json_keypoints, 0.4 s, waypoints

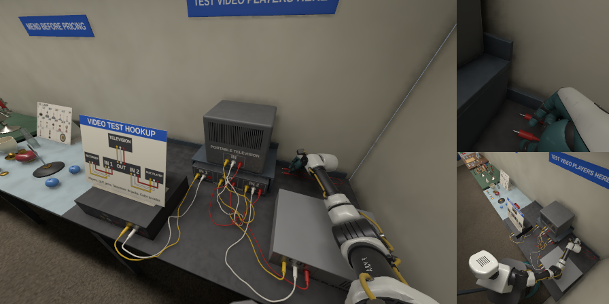R 565 -601 64, 31 30 -90, 78 -62 7, 10, tips 15 29 125, 15 65 126, 6 43 74, -10 40 66, -21 38 60. Base. Head -21 32. Camera 105 -39 629, 75 -31 -58, -36 -93 2
{"arm": {"points": [527.1, -637.0, 172.0, 552.9, -592.0, 62.7, 576.7, -610.9, 64.8], "thumb": [15.0, 28.8, 124.7], "index": [14.8, 65.1, 125.8], "middle": [6.5, 43.2, 74.0], "ring": [-9.9, 40.1, 66.0], "little": [-21.2, 38.5, 60.3]}, "base": [0.0, 0.0, 0.000], "head": [-0.374, 0.565]}

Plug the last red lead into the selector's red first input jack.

{"arm": {"points": [544.5, -647.6, 145.8, 568.9, -602.8, 36.1, 593.3, -621.4, 38.2], "thumb": [15.1, 28.6, 124.7], "index": [14.6, 64.9, 125.8], "middle": [6.4, 43.3, 74.2], "little": [-20.9, 38.5, 60.1]}, "base": [0.0, -0.1, 0.001]}
